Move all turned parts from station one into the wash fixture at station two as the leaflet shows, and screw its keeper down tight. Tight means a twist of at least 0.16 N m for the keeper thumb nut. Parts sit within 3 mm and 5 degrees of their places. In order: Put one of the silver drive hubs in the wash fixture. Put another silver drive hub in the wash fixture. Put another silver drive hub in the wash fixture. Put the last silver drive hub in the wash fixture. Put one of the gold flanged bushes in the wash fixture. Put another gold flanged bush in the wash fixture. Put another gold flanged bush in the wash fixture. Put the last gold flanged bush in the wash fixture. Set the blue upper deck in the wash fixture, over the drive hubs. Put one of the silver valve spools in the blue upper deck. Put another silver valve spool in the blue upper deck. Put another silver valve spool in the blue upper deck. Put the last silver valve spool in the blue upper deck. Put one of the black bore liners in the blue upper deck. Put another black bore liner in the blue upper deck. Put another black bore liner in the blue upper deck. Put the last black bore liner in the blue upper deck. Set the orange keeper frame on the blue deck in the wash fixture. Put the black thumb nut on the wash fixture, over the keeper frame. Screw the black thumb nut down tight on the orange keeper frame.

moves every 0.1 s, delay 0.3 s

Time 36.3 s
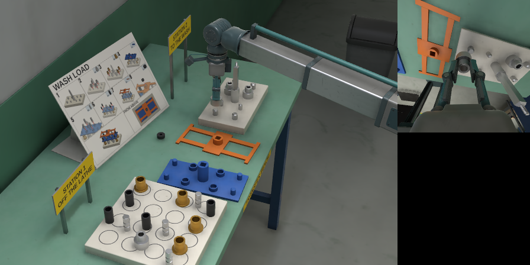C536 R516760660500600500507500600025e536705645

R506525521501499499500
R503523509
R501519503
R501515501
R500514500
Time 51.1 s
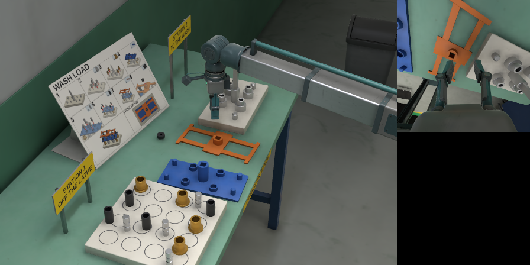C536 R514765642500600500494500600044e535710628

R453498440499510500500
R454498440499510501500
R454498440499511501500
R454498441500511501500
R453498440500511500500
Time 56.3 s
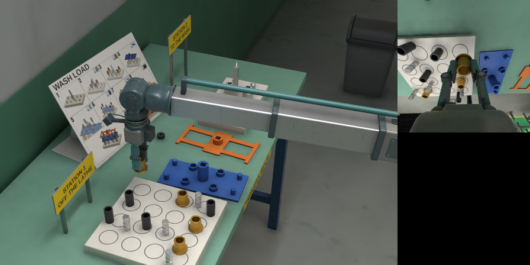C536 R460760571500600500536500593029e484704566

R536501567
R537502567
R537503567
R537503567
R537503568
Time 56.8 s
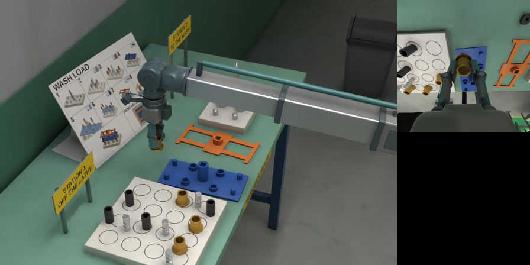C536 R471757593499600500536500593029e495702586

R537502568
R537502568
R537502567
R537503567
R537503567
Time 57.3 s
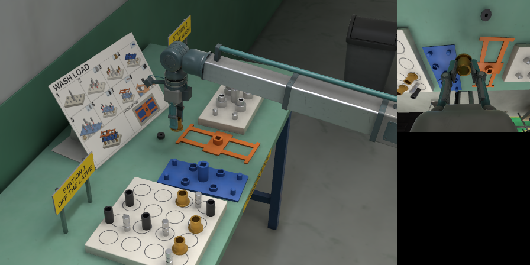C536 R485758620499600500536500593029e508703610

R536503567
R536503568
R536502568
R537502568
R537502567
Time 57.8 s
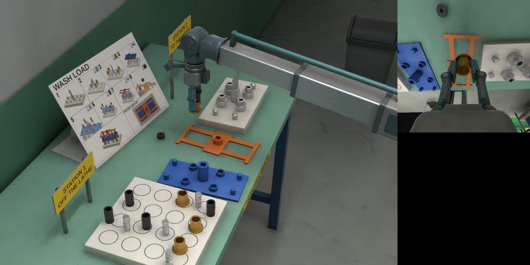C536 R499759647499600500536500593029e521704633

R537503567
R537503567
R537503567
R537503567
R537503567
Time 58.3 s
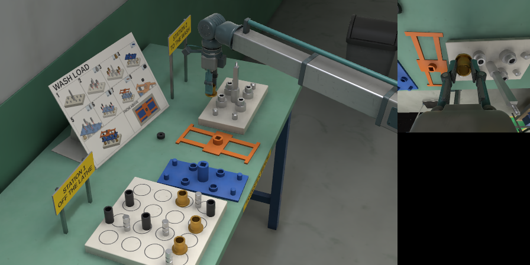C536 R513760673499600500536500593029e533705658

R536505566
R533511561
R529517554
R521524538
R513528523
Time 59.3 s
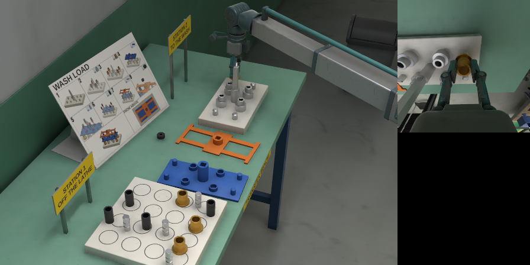C536 R535771715500600500536500593029e551714696

R500512500
R500509500
hold
hold
hold
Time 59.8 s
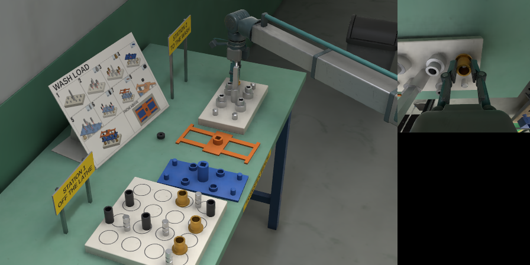C536 R535777715500600500536500593029e552720696

R500501500500500500510
hold
hold
hold
hold
hold
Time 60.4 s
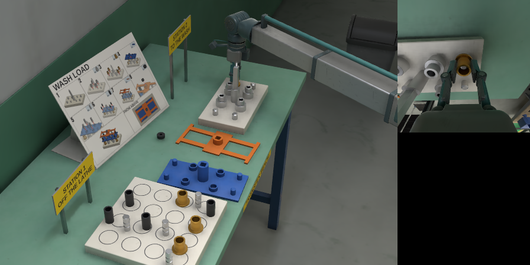C536 R536778715500600500536500593030e552721696

R500495500
R500487500
R500472499
R500456499
R499442497
R498432494
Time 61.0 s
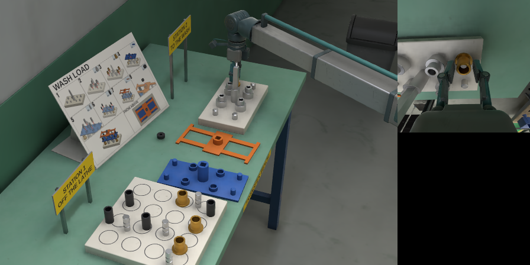C536 R536776716500600500536500593039e552720696

R496429488
R494429480
R491436470
R489448460
R486465449
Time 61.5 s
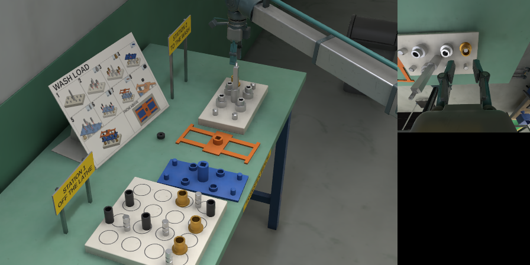C536 R535753713499600501536500593039e551701694

R482482440
R480497433500500500505
R479505429
R479509428
R479511427
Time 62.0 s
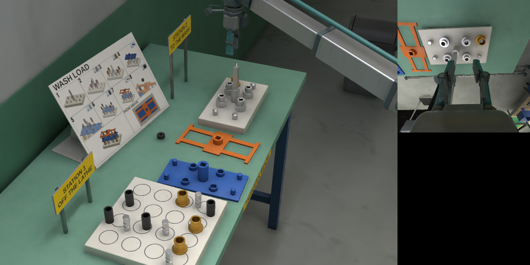C536 R530736695500600501536500593039e548684680

R478512427
R478512427
R478512427
R479512427
R479512427
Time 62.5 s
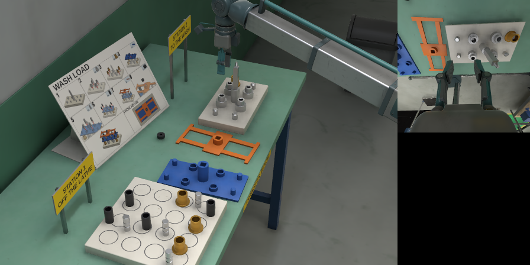C536 R522740667500600501537499593044e541687653

R479512427
R479512427
R479512427
R478512427
R478511427499500500500
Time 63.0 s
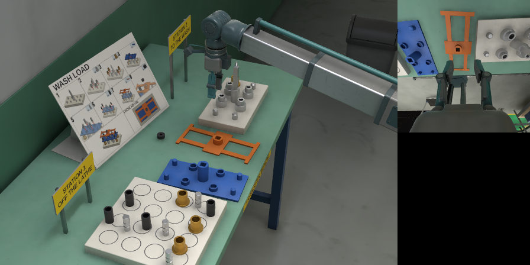C536 R514744641500600501537499593044e535691627

R478511427
R479511427
R479512427
R479512427
R478512427
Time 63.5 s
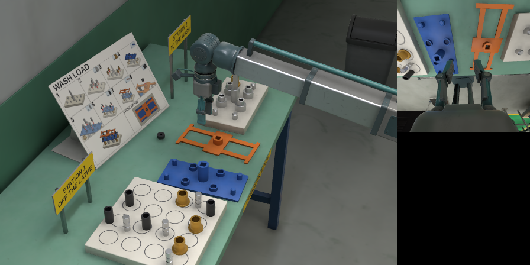C536 R505749609500600501537500593044e529695601

R478512427
R479512427
R479513428
R480516432
R482523440
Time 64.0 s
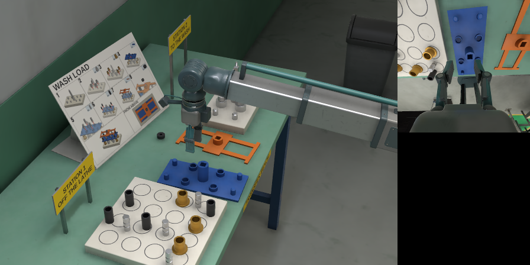C536 R498753583500600501537500593044e522699576

R486526454
R492526471
R496519485
hold
hold
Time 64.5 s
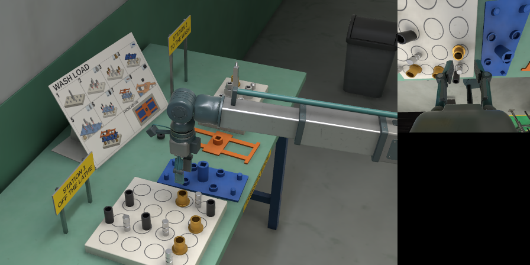C536 R490762556500600501537499593044e515706553

hold
hold
R500509500
R500518500
R500527500
R500531500
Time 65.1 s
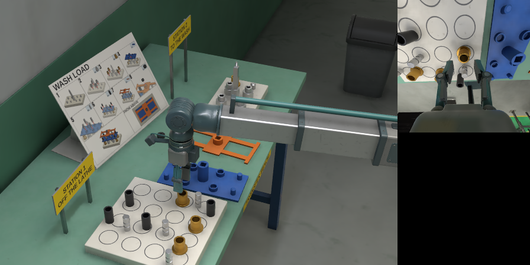C536 R490765554500600500537500593044e515710550

R500528500
R500522500
R500513500
hold
hold
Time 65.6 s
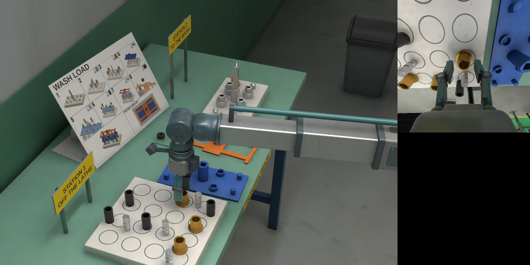C536 R490775554500600500537500593044e515718550

R500501500500500500460
R500500500500500500460
R500500500500500500460
hold
R500500500500500500463
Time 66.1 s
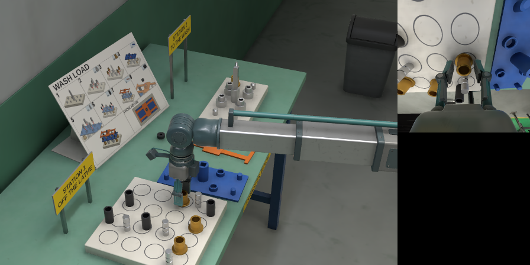C536 R490778554500600500537500593044e515721550

hold
R500499500
R500491500
R500481500
R500468500
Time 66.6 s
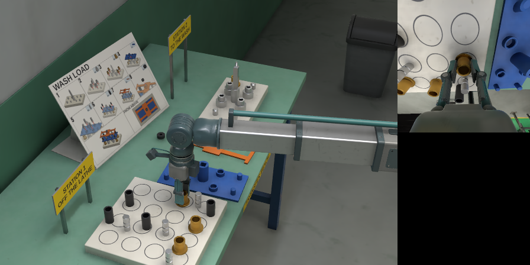C536 R490778554500600500537500593029e515721550

R500459500
R500461500
R500468500
R500481500
R500490500
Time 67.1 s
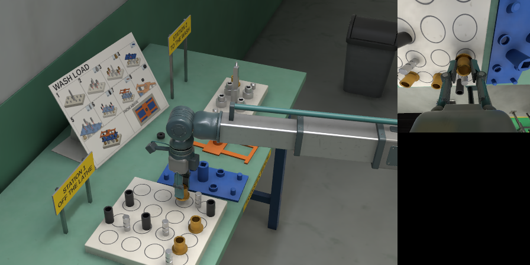C536 R490770554500600500537500593029e515714550

hold
hold
hold
hold
R502493505
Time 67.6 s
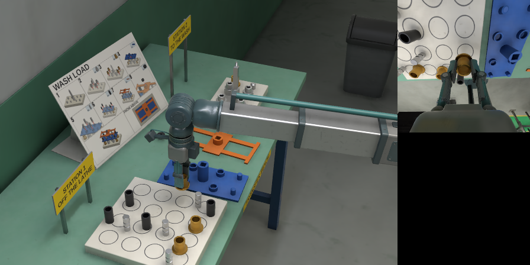C536 R490762554500600500537500593029e515707550

R505486512
R512482527
R518482542
R524484556
R527486564
R529487568
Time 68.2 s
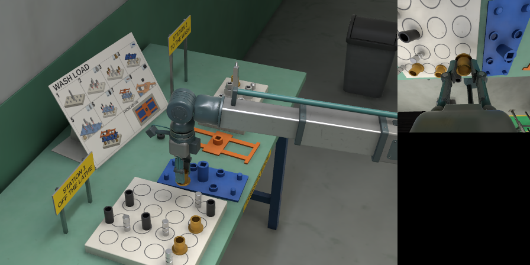C536 R490760556500600500537500593029e516704553

R529487569
R529486570
R529486570
R530487570
R530487570
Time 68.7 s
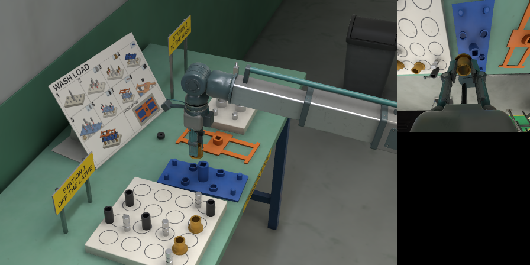C536 R501753581499600500536500593029e525699574

R530487570
R529486570
R529486570
R530487570
R530487570
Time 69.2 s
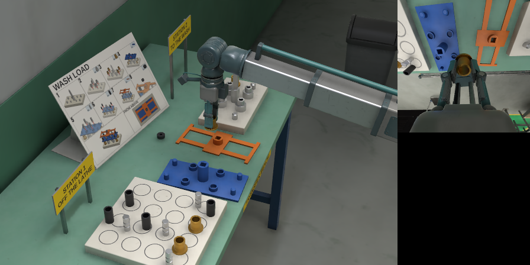C536 R512748609499600500537500593029e535695598

R530487570
R529487570
R529487570
R529486570
R530486570
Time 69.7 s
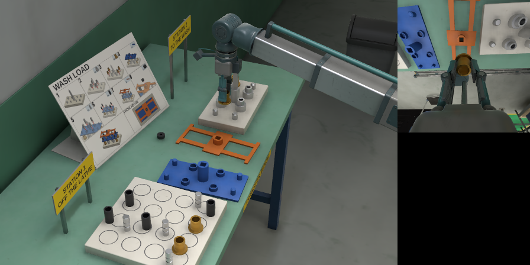C536 R523743636500600500537500593029e544690623

R530486570
R530487570
R530487570
R529488570
R529492568
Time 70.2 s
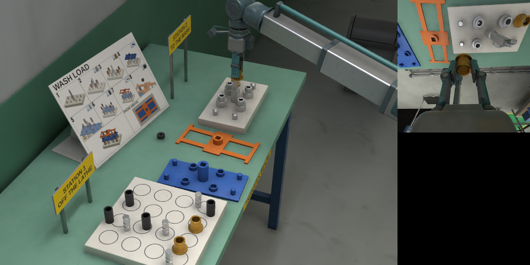C536 R534738664499600500536500593029e553686648

R527500565
R525516559
R521533551
R517550540
R512562529
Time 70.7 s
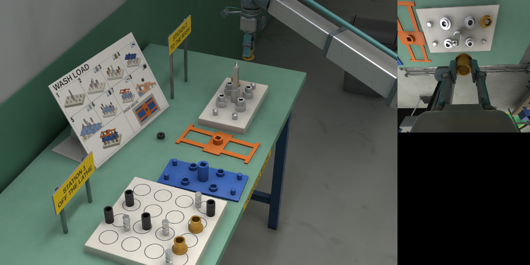C536 R545734691500600500536500593029e562682673

R509569519
R505569512
R503560506
R501549503
R501535501
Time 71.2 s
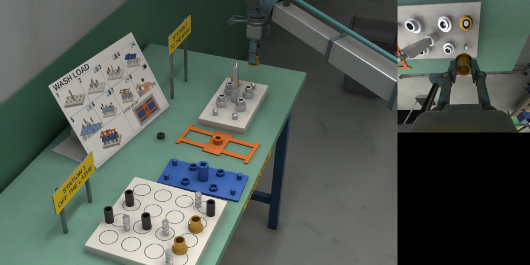C536 R551750707500600500537500593029e567699688

R500525501
R500519500
R500515500
R500513500
R500512500
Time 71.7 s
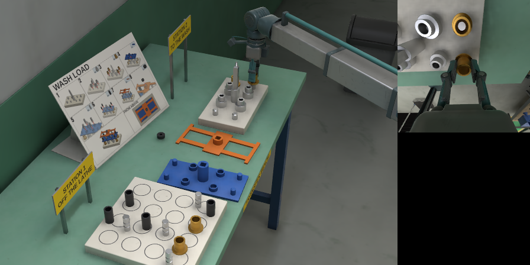C536 R552771709500600500537500593029e568716689

R500509500
hold
hold
hold
R500501500500500500510
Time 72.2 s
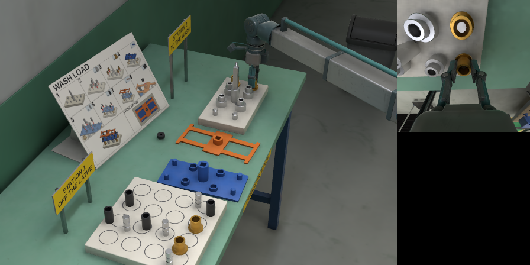C536 R552778709500600500537500593029e567721689

hold
hold
hold
R500495500
R500487500
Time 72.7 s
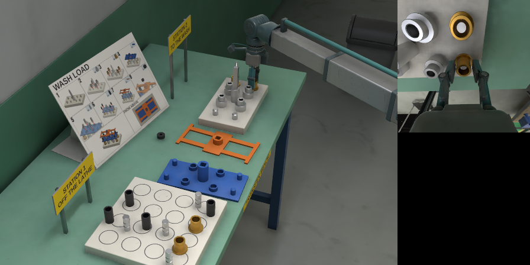C536 R552778709500600500537500593039e567721689

R500474498
R499462494
R495457483
R490459468
R485469452
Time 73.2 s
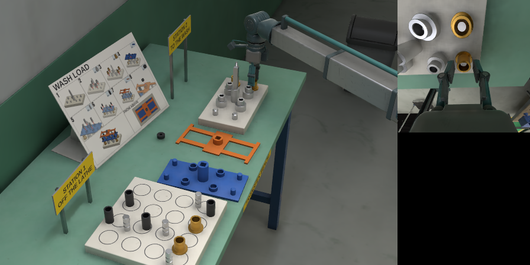C536 R552774709500600500537500593039e568718689

R481479440
R480489433
R479495430
R479498428
R478500428
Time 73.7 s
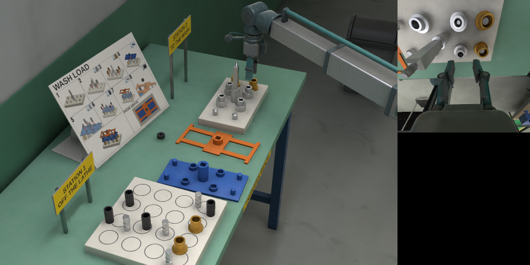C536 R548760693500600500537500593039e565706677

R478501427500500500505
R478501428
R478501428
R478501428
R478501427
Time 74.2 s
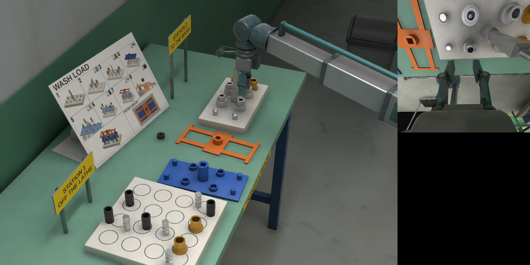C536 R539760665500600501537499593041e558705650

R478501427
R478501427
R478501427
R478501427
R478501428
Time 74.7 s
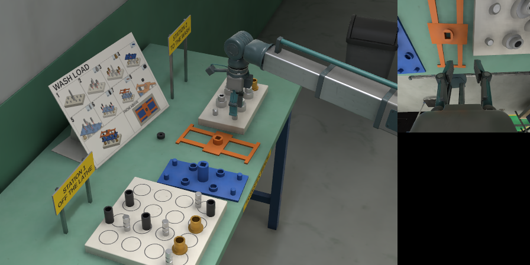C536 R531760636500600501537499593044e552705624

R478501428
R478501428
R478501427
R478501427
R478501427
